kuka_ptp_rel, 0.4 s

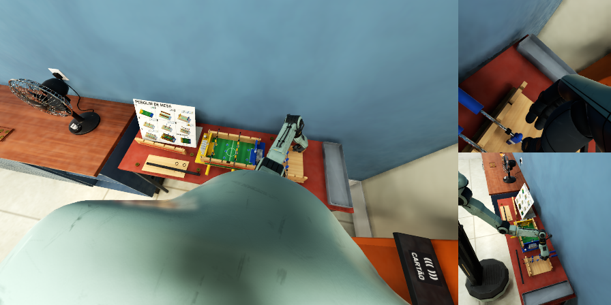R joints 11 35 53 -26 -80 71, 693 -190 125, -8 16 -98, 18 -97 -18, 22, tips 19 35 148, 31 77 150, 9 77 150, -13 49 79. Torso joints 845. Base. Head 20 62. Camera 90 22 986, 44 16 -88, 34 -94 0

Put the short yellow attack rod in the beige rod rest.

PTP_REL {A1 -0.11, A2 -0.71, A3 2.94, A4 0.13, A5 -2.04, A6 -0.89}
